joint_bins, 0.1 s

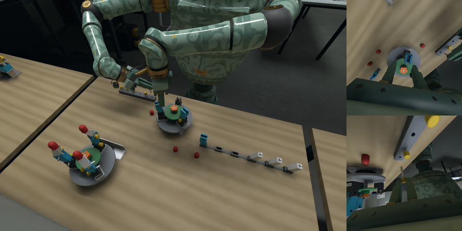R joints 78 67 -99 109 -72 79 -124, 314 -214 99, -41 66 -62, -84 -54 -2, 13. L joints 105 -5 -103 75 131 -94 46, 448 -89 180, 0 0 -100, -87 -49 0, 40. Torso joints 364. Base. Camera 825 109 615, -58 -23 -79, -35 94 -2

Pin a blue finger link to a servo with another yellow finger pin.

140 123 127 143 101 130 138 0 128 144 130 142 126 125 115 92 128 128 128 128
